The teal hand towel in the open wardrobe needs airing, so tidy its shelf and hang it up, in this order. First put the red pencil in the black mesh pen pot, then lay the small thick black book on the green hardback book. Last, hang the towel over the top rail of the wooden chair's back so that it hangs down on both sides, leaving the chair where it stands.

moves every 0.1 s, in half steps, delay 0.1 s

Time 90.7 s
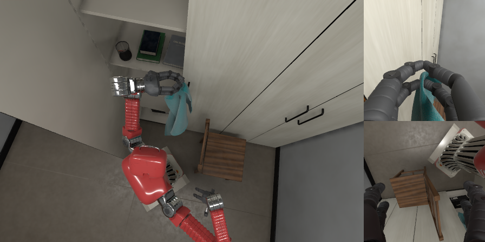C574 R550808219501600504405500532126t518426647i518574647m482574647r482426647e563791148 L506680340597519518518502402000t518503647i518494649m482488646r482504646e443745359

hold
hold
hold
hold
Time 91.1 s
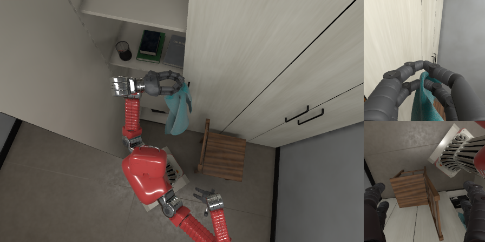C574 R550808219501600504405500532126t518426647i518574647m482574647r482426647e563791148 L506680340597519518518502402000t518503647i518494649m482488646r482504646e443745359

hold
hold
hold
hold
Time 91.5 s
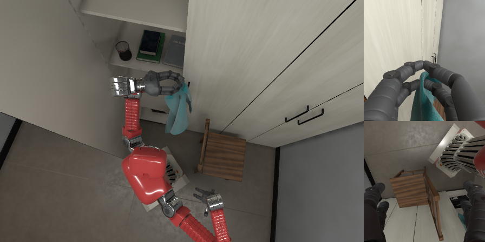C574 R550808219501600504405500532126t518426647i518574647m482574647r482426647e563791148 L506680340597519518518502402000t518503647i518494649m482488646r482504646e443745359

hold
hold
hold
hold
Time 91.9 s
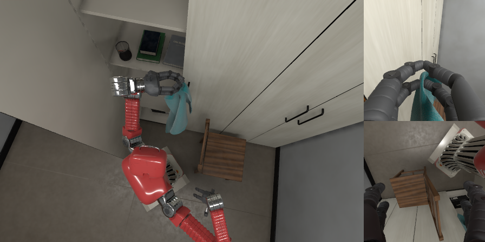C574 R550808219501600504405500532126t518426647i518574647m482574647r482426647e563791148 L506680340597519518518502402000t518503647i518494649m482488646r482504646e443745359

L506518491500502500500
L517540486500504503500
L527562481499504507500
L532576476497506509500e513534535
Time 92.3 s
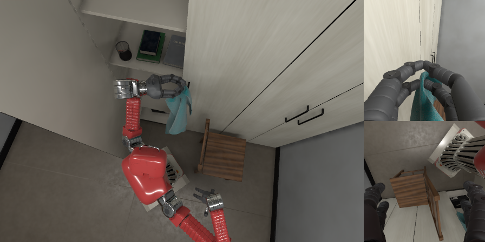C574 R550808219501600504405500532126t518426647i518574647m482574647r482426647e563791148 L508686338597520517517502401000t518503647i518494649m482488646r482504646e444747362

L534584472497508509500
L534584474499508510500
L537588474499508510500
L537584474497508509500
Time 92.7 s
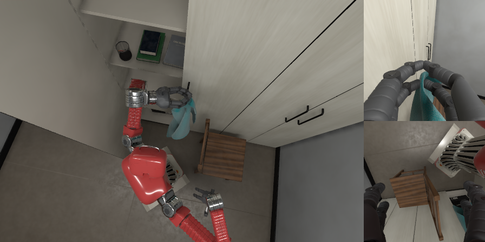C574 R550808219501600504405500532126t518426647i518574647m482574647r482426647e563791148 L516706332596526512512501401000t518503647i518494649m482488646r482504646e448756370

L535584476497508509500
L535584476499506510500e516538524
L537586474499506510500
L537586474499508510500
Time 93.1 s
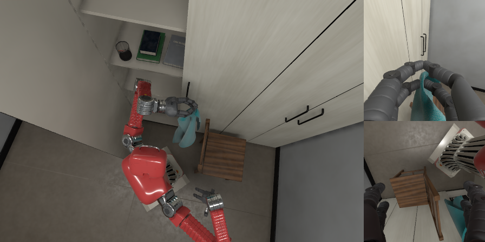C574 R550808219501600504405500532126t518426647i518574647m482574647r482426647e563791148 L524725327594532507507501400000t518503647i518494649m482488646r482504646e452765376

L538586476497508509500
L539586477499508507500
L539586477500508506500
L541584479500508506500
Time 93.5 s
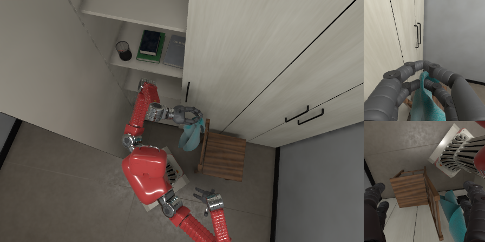C574 R550808219501600504405500532126t518426647i518574647m482574647r482426647e563791148 L533744322593538502502500400000t518503647i518494649m482489646r482504646e457773380

L545582480499510504500e520546514
L552580481500510503500
L561568481499508501500
L572558478499506501500
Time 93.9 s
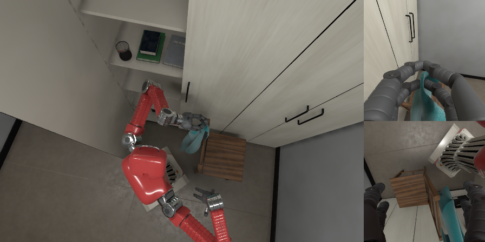C574 R550808219501600504405500532126t518426647i518574647m482574647r482426647e563791148 L544763318592540496495499400000t518503647i518494649m482489646r482504646e463784383

L583544478500504503500
L589532475500504503500
L590520474
L595514473500502503500e559502463
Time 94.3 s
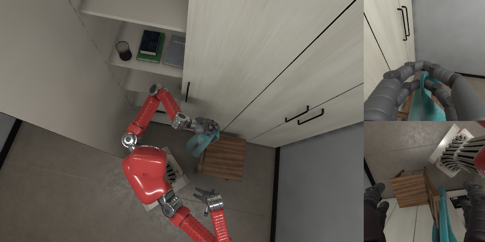C574 R550808219501600504405500532126t518426647i518574647m482574647r482426647e563791148 L563772313590542492492498400000t518503647i518494649m482489646r482504647e474790379

L592508473500502503500e555494459
L592508473
L593512474500502500500
L593516477500502503500
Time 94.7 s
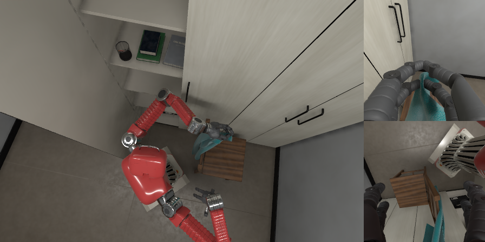C574 R550808219501600504405500532126t518426647i518574647m482574647r482426647e563791148 L583776307589544491491498400000t518503647i518494649m482489646r482504647e487790370

L590526477
L588532477500502500500
L586540478500502500500e542518455
L583542481501502501500e537514455
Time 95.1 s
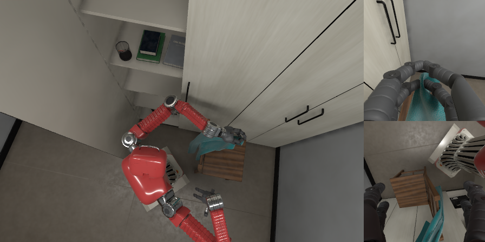C574 R550808219501600504405500532126t518426647i518574647m482574647r482426647e563791148 L604783302588546490490498401000t518503647i518494649m482489645r482504647e498793359

L581550481e539522452
L578554481503502500500e535526453
L572560484503504500500e535532453
L568564485e531532455
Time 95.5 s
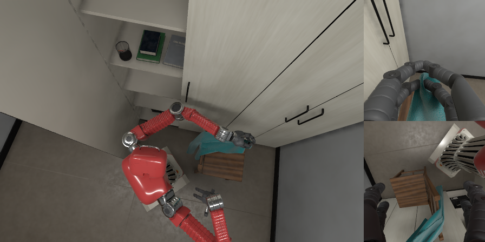C574 R551808219501600504405500532126t518426647i518574647m482574647r482426647e563791148 L621794298587548489488499401000t518503647i518494649m482489645r482504647e507797349

L562572486500502500500e525536457
L555574487500502500500e524536459
L548582488501502501500e522538460
L544588490
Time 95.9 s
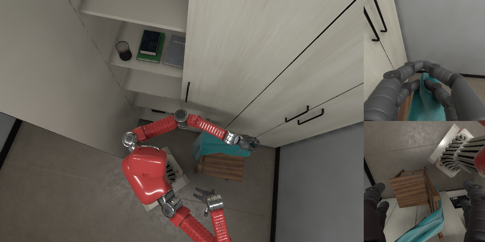C574 R550808219501600504405500532126t518426647i518574647m482574647r482426647e563791148 L635811295586549488486499401000t518503647i518494649m482489645r482504647e513804339

L534590491
L524592493500500500500
L514594497r500460468
L506596497500502503500e500546494
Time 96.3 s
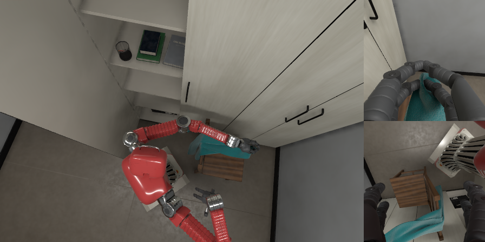C574 R550808219501600504405500532126t518426647i518574647m482574647r482426647e563791148 L642832294586550488486499401000t518503647i518494649m482489645r482504647e516814332

L493594501500500506500e494542506
L479590504500500508500m500540473e492542514
L463588506501500513500e486542526
L453580507503498517500e482538530
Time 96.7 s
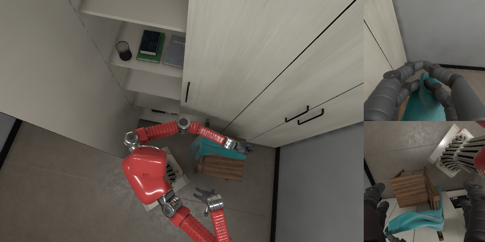C574 R550808219501600504405500532126t518426647i518574647m482574647r482426647e563791148 L639853294583554487486499401000t518503647i518494649m482489645r482504647e515824333

L442578510503498520500e482532535
L436570510503498523500e480524537
L431564513504498524500e480518537
L427560512503498525500
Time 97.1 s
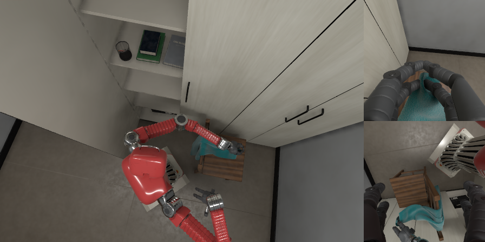C574 R550808219501600504405500532126t518426647i518574647m482574647r482426647e563791148 L626871297574566490488499401000t518503647i518494649m482489645r482504647e511831340

L424556515504498527500
L421552515504498527500
L421548515504498527500
L427542515504498527500e483504526
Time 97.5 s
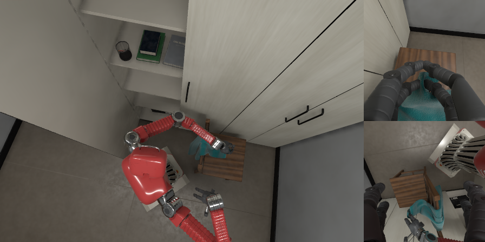C574 R550808219501600504405500532126t518426647i518574647m482574647r482426647e563791148 L610884300561579494490500401000t518503647i518494649m482489645r482504646e506835348

L442530510504498521500e487498518
L460518506503498514500
L477508503
hold
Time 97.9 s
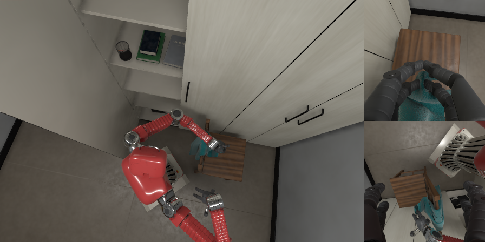C574 R550808219501600504405500532126t518426647i518574647m482574647r482426647e563791148 L598890302550587497491501400000t518503647i518494649m482489645r482504646e503836353

hold
hold
hold
hold
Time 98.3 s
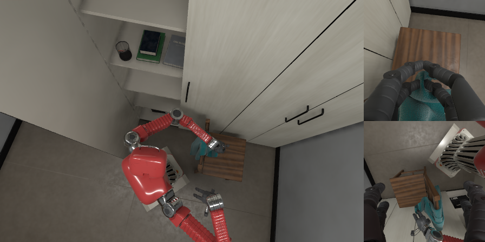C574 R550808219501600504405500532126t518426647i518574647m482574647r482426647e563791148 L598891302550587497491501400000t518503647i518494649m482489645r482504646e503837353

hold
L500496500
hold
hold
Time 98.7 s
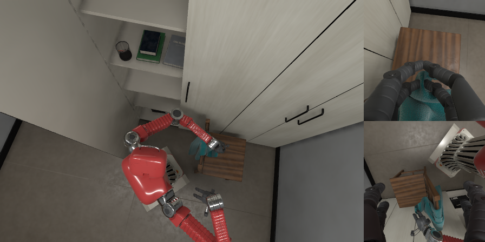C574 R550808219501600504405500532126t518426647i518574647m482574647r482426647e563791148 L598890303550587497491501400000t518503647i518494649m482489645r482504646e503837353

hold
hold
hold
hold
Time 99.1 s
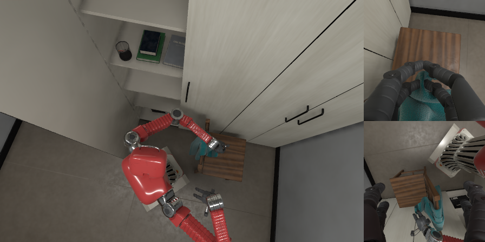C574 R550808219501600504405500532126t518426647i518574647m482574647r482426647e563791148 L598890303550587497491501400000t518503647i518494649m482489645r482504646e503837353

hold
hold
hold
hold
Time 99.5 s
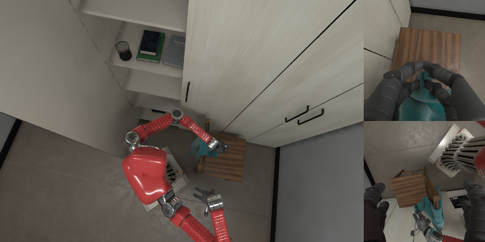C574 R550808219501600504405500532126t518426647i518574647m482574647r482426647e563791148 L598890302550587497491501400000t518503647i518494649m482489645r482504646e503837353

hold
hold
hold
hold
hold
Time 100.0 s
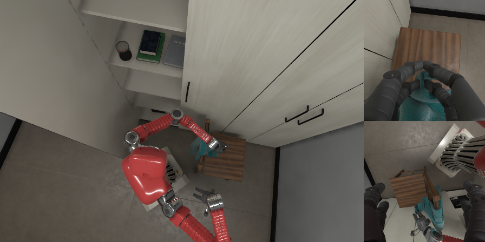C574 R550808219501600504405500532126t518426647i518574647m482574647r482426647e563791148 L598890302550587497491501400000t518503647i518494649m482489645r482504646e503837353

hold
hold
hold
hold
hold
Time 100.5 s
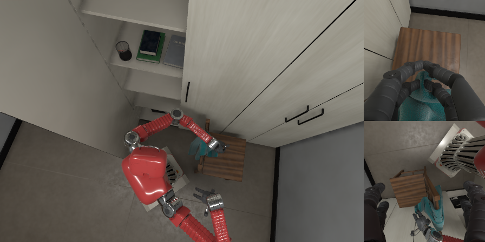C574 R550808219501600504405500532126t518426647i518574647m482574647r482426647e563791148 L598890303550587497491501400000t518503647i518494649m482489645r482504646e503837353

hold
hold
hold
hold
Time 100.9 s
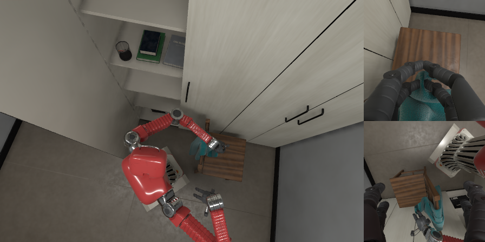C574 R550808219501600504405500532126t518426647i518574647m482574647r482426647e563791148 L598890303550587497491501400000t518503647i518494649m482489645r482504646e503837353

hold
hold
hold
hold
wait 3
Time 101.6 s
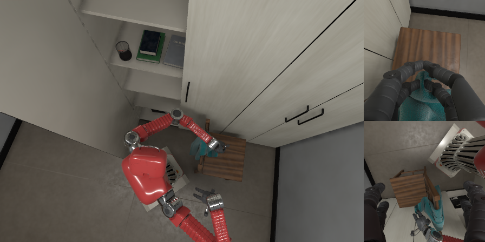C574 R550808219501600504405500532126t518426647i518574647m482574647r482426647e563791148 L598890303550587497491501400000t518503647i518494649m482489645r482504646e503837353

hold
hold
hold
hold
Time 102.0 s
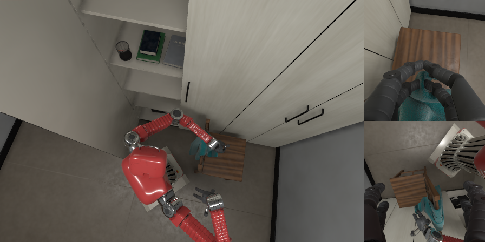C574 R550808219501600504405500532126t518426647i518574647m482574647r482426647e563791148 L598890303550587497491501400000t518503647i518494649m482489645r482504646e503837353

hold
hold
hold
hold
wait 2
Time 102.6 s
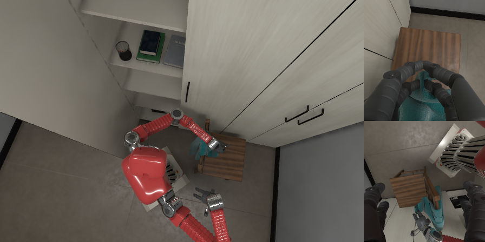C574 R550808219501600504405500532126t518426647i518574647m482574647r482426647e563791148 L598890303550587497491501400000t518503647i518494649m482489645r482504646e503837353

hold
hold
hold
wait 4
Lt500477484i500537473m500532481r500470477
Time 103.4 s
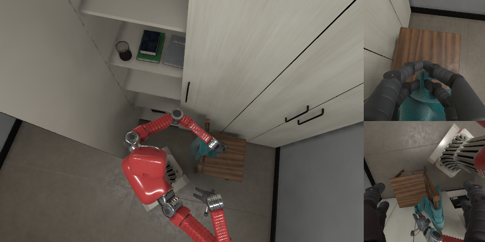C574 R550808219501600504405500532126t518426647i518574647m482574647r482426647e563791148 L598890303550587497491501400000t518503647i518494649m482489645r482504646e503837353

Lt500501495i500509491m500508495r500496494
Lt500520499i500482498m500485501r500521500
Lt500524500i500475499m500479501r500525500
Lt500522502m500477502r500526501
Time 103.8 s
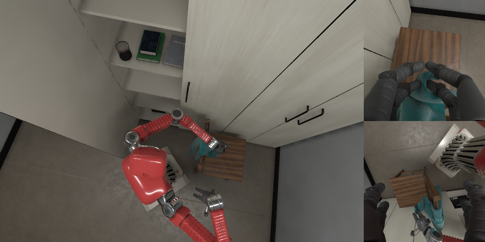C574 R550808219501600504405500532126t518426647i518574647m482574647r482426647e563791148 L598890303550587497491501400010t518514646i518488645m482484645r482514646e503837353

Lm500489501r500513501
Lt500504500m500497500r500503500
L499496499m500501500r500499500
L501480499500500497500t500504500i500496500m500498500r500502500
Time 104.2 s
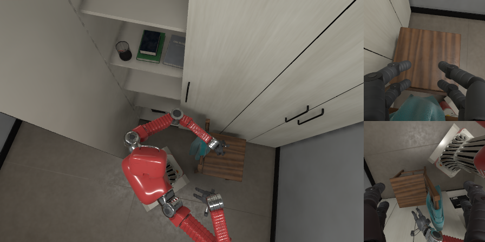C574 R550808219501600504405500532126t518426647i518574647m482574647r482426647e563791148 L598890303549587497491501400045t518530647i518470646m482468646r482532647e503836353

L506458497499500493500t500507500i500492500m500494500r500506500
L508432497499500487500t500507500r500506500
L511410497500500483500e499466516
L508396497500500480500m500498500e497458520
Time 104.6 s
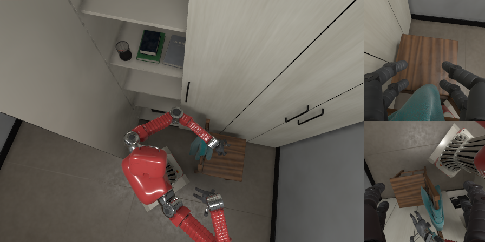C574 R550808219501600504405500532126t518426647i518574647m482574647r482426647e563791148 L600880302555583496491501400058t518537647i518463646m482464646r482536647e502834354

L503392497498500479500e493460521
L493390496498500479500r500501500e489464523
L483392497500500480500e486464526
L472396497498500482500e483464528
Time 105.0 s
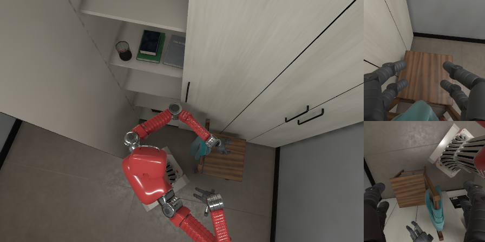C574 R550808219501600504405500532126t518426647i518574647m482574647r482426647e563791148 L600857301567574496491502400060t518538647i518462646m482463646r482537647e501825359

L463396497498500482500e479462530
L458398497500500483500e479462527
L458398497499500484500e479464524
L460406497499500484500e482464518
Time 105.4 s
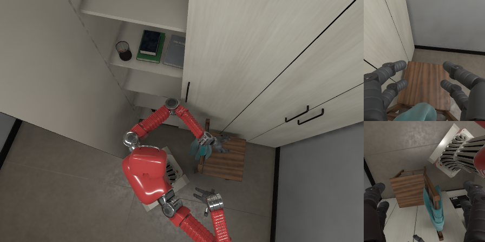C574 R550808219501600504405500532126t518426647i518574647m482574647r482426647e563791148 L592834301577564495492502400060t518538647i518462646m482463646r482538647e497817365

L463412497500500486500
L470432499500500489500
L479452499499500493500
L490474499
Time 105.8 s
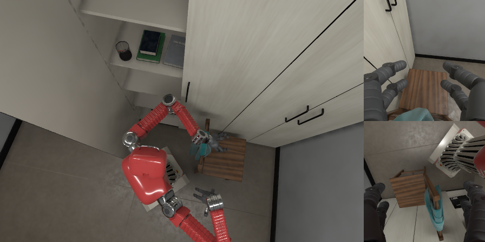C574 R550808219501600504405500532126t518426647i518574647m482574647r482426647e563791148 L585818301583556495492502400060t518538647i518462646m482463646r482538647e493810369

L497488500
hold
hold
hold
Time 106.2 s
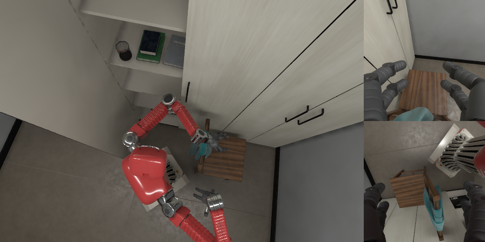C574 R550808219501600504405500532126t518426647i518574647m482574647r482426647e563791148 L585816301583556494492502400060t518538647i518462646m482463646r482538647e493809369

hold
L499498499
hold
hold
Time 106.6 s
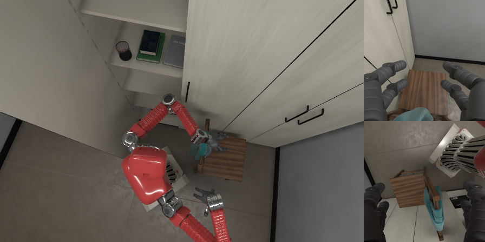C574 R550808219501600504405500532126t518426647i518574647m482574647r482426647e563791148 L585816301583556494492502400060t518538647i518462646m482463646r482538647e493809369

hold
hold
hold
hold
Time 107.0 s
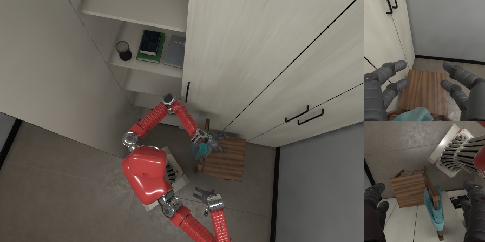C574 R550808219501600504405500532126t518426647i518574647m482574647r482426647e563791148 L585816301583556494492502400060t518538647i518462646m482463646r482538647e493809369

hold
hold
hold
hold
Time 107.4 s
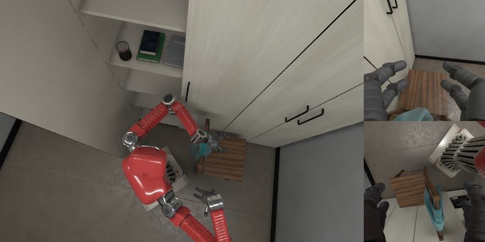C574 R550808219501600504405500532126t518426647i518574647m482574647r482426647e563791148 L585816301583556494492502400060t518538647i518462646m482463646r482538647e493809369

done
